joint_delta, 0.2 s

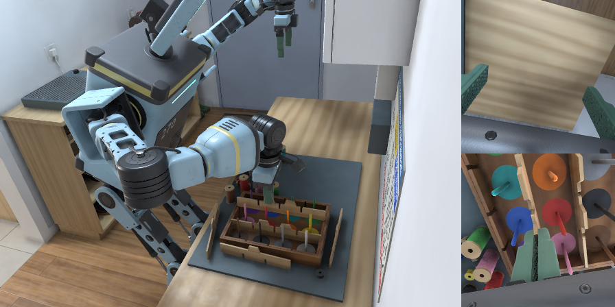R joints 125 46 -100 109 -84 85 62, 480 -216 93, -1 1 -100, -1 -100 -1, 3. L joints 153 64 -94 109 -64 112 -130, 401 344 309, 0 0 -100, 0 100 0, 110. Torso joints 415. Base. Camera 700 -957 751, -33 77 -55, 94 33 -9

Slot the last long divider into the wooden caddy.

R496501498501496496500497 B500500500
